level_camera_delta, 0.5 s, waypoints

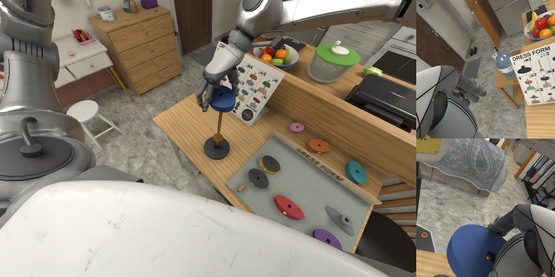R 41 322 337, 9 99 -8, -91 5 -40, 104, tips 9 -10 133, 25 111 135, 7 110 135, -11 44 71. L -184 132 531, 0 100 0, -31 0 -95, 104, tips 9 10 133, 25 -112 135, 7 -113 135, -11 -113 131. Base. Camera 656, 0 86 51, 100 0 0

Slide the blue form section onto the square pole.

R500493500492500494499t500501501i500500500m499500500r500500499 L500500500500500500500 B500500500
